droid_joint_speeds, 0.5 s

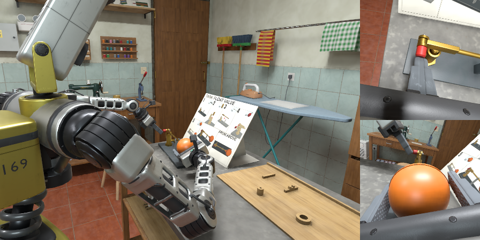R joints 34 23 -38 78 -60 30 -109, 588 -24 90, 53 85 0, 76 -48 45, 88. L joints 82 38 -90 66 90 -39 -6, 680 201 90, 60 -36 -72, -52 -86 0, 0. Torso joints 380. Base. Camera -220 -601 472, 77 58 -26, 60 -80 1

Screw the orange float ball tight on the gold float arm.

[0.01, 0.00, 0.00, -0.01, 0.02, 0.02, 0.02, 0.30, 0.00, 0.00, 0.00, 0.00, 0.00, 0.00, 0.00, 1.00, 0.000, 0.000, 0.000, 0.000]
